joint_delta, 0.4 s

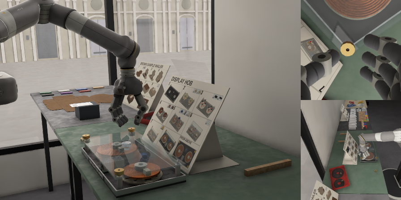R joints -48 69 -67 108 55 74 154, 580 -5 959, 0 0 -100, -69 73 0, 36, tips 0 -30 176, 30 28 178, 0 28 178, -30 28 178. Torso joints 896. Base. Camera -5 -1200 1292, 49 85 -19, 86 -50 -4

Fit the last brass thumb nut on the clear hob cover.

R449401553569472394179501t500500500i500500500m500500500r500500500
